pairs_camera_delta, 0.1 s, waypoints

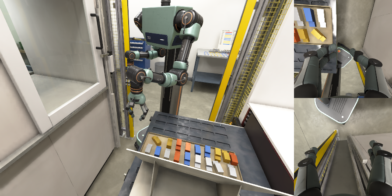R -147 -157 1256, -2 86 51, -33 47 -82, 126, tips 0 -75 146, 12 74 147, -12 74 147. L -52 96 727, -2 86 51, -96 -16 25, 31, tips 0 25 145, 12 -24 146, -12 -24 146. Base. Camera 620, 2 -86 -51

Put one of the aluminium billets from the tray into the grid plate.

R: position x=+0 y=+0 z=+0 thumb thumb_x=+0 thumb_y=+0 thumb_z=+0 index index_x=+0 index_y=+0 index_z=+0 middle middle_x=+0 middle_y=+0 middle_z=+0 | L: position x=+42 y=+91 z=-31 grip=-1 thumb thumb_x=+0 thumb_y=+0 thumb_z=+0 index index_x=+0 index_y=+0 index_z=+0 middle middle_x=+0 middle_y=+0 middle_z=+0 | base forward=+1 left=+0 turn_left=+0.0
